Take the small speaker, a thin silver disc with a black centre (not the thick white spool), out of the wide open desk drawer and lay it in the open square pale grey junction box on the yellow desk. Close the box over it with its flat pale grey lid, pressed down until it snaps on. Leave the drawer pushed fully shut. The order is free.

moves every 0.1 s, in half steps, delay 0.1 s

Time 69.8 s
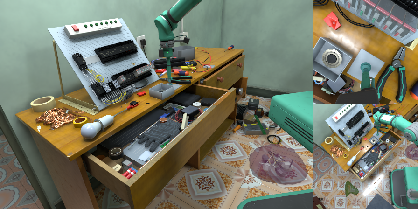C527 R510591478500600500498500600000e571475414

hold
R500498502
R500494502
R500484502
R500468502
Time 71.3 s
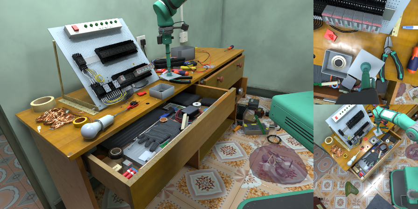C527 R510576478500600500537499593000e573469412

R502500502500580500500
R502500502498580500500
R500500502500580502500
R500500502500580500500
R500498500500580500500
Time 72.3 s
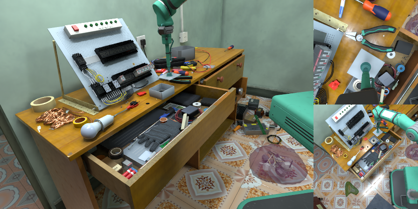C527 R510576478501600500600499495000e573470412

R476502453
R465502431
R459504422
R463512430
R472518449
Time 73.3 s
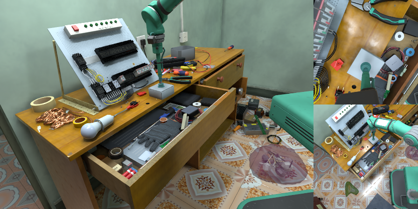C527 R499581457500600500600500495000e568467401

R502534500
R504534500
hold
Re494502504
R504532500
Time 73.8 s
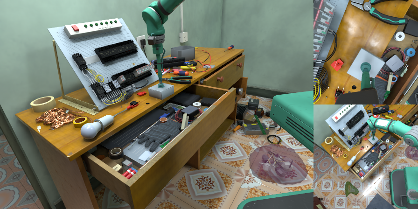C527 R499582457500600501600500495000e567467402

hold
R504530500498498498530
R504524500
R504516500
R504506500500500500500
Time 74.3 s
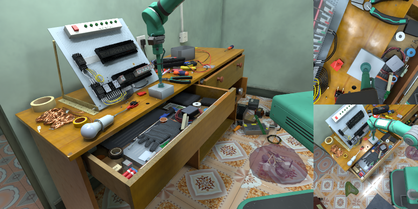C527 R499582457500600500600500495000e567467402

R504480500
R508462496
R512450491502500502500
R521458485506500508500
R533478475511500514500
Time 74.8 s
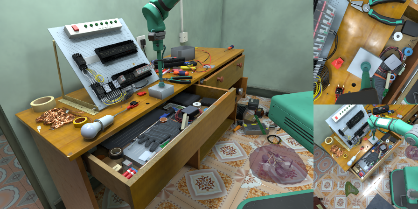C527 R500577456499600501600501495040e570462400

R541490470513500513500
R541492468513500513500
R542496464513500515500
R546498462513500515500
R550500458513500515500
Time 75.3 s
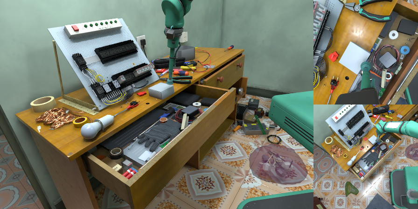C527 R510574448485598513599515496040e584446388

R562504449511500514500
R574508441511500512500
R577514439
R579520435498500498500
R579524435492500492500
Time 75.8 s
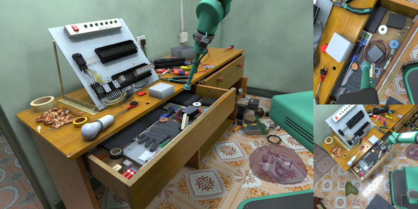C527 R528576433474594523596527498040e601436374

R577524437489500488500
R577528437487500487500
R573534439487500487500
R560556451489500488500
R541578466494500490500
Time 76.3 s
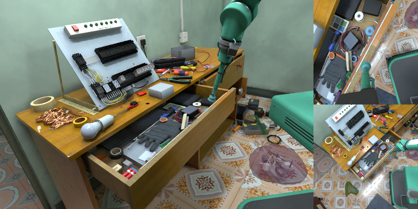C527 R549584416482597515598518496040e609433368

R515586487498500496500
R492582506504498504500
R477554521508500510500
R467518529511500516500
R458500538513500515500
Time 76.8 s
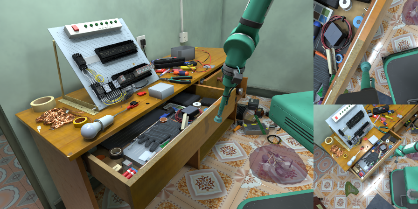C527 R552605413484598514598517497040e598444376

R450498544511500514500
R432492555513500513500
R425494563511500514500
R425494563511500512500
R429496561511500512500
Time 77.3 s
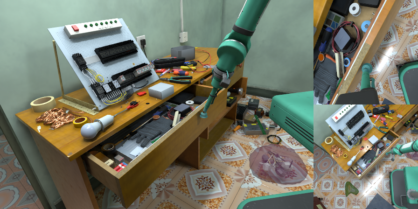C527 R538605426471593524595530499040e596450378

R430494559513500511500
R432496559511500512500e492548504
R440494551508500510500e477528517
R448496544e471518523
R460496536502500502500e475514521
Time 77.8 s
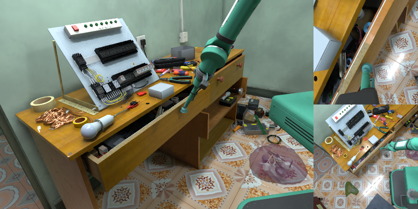C527 R519605441463587531592539501040e592461381

R467496529
R475498521
R481498517
R487496513
R490496508
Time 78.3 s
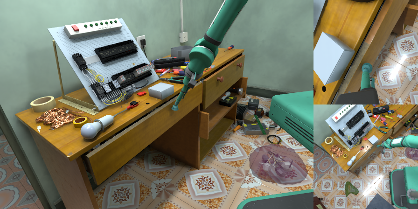C527 R511605448462587532592539502040e586463386

R492496506
R492496506
R492496506
R492496506
R492496506
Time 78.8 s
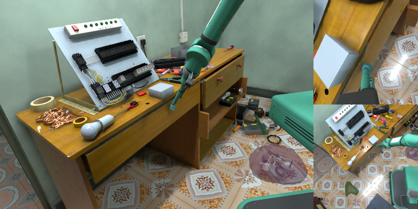C527 R509605449462587532592539502040e584463387

R492496506
hold
R494492506
hold
hold
R512486491
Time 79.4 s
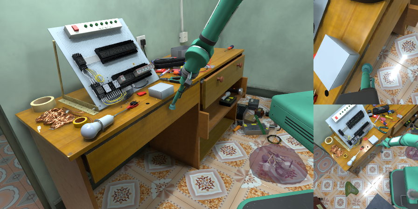C527 R508606450463587532592539502040e583464388

R527474477
R537456468498500498500
R535438470498500496500
R525438481496500496500
R514452489496500496500
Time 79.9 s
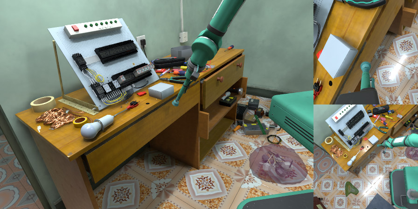C527 R514596445463587532592539502040e590455383

R506476494
R502490498
hold
hold
hold
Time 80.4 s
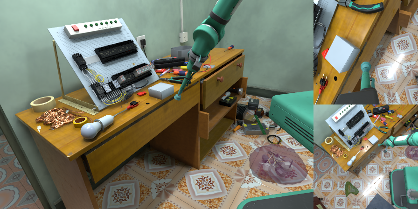C527 R516590443464588530593537501040e592449381

hold
R502496500
hold
hold
Re477472521
Re477472521
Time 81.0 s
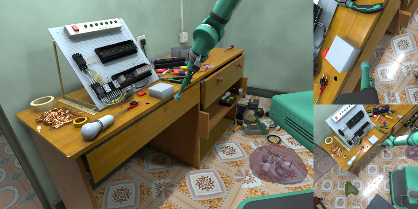C527 R516590443464588530593537501040e593449381

Re477472521
hold
hold
hold
hold
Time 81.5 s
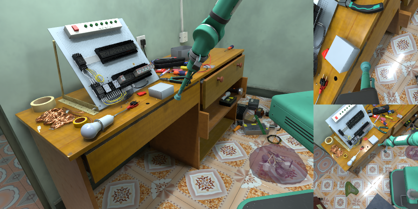C527 R516590443464588530593537501040e593449381

done
